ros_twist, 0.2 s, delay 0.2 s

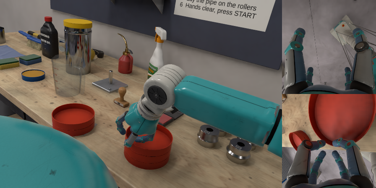R 534 -255 987, 45 23 -87, -87 35 -35, 26, tips 0 -20 123, 20 0 123, 0 20 123, -20 0 123. L 385 99 1152, 0 0 -100, 0 -100 0, 126, tips 0 73 123, 73 0 123, 0 -73 123, -73 0 123. Camera 23 -197 1348, 90 -13 -42, -9 -99 11

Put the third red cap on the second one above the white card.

right_twist: {linear: {x: -0.001, y: 0.000, z: -0.021}, angular: {x: 0.00, y: 0.00, z: 0.00}}
right_gripper: {position: 0.016}
right_thumb: {thumb_x: 0.000, thumb_y: 0.012, thumb_z: 0.000}
right_index: {index_x: -0.010, index_y: 0.000, index_z: 0.000}
right_middle: {middle_x: 0.000, middle_y: -0.013, middle_z: 0.000}
right_ring: {ring_x: 0.010, ring_y: 0.000, ring_z: 0.000}
left_twist: {linear: {x: 0.000, y: 0.000, z: 0.000}, angular: {x: 0.00, y: 0.00, z: 0.00}}
left_gripper: {position: 0.126}
left_thumb: {thumb_x: 0.000, thumb_y: 0.000, thumb_z: 0.000}
left_index: {index_x: 0.000, index_y: 0.000, index_z: 0.000}
left_middle: {middle_x: 0.000, middle_y: 0.000, middle_z: 0.000}
left_ring: {ring_x: 0.000, ring_y: 0.000, ring_z: 0.000}
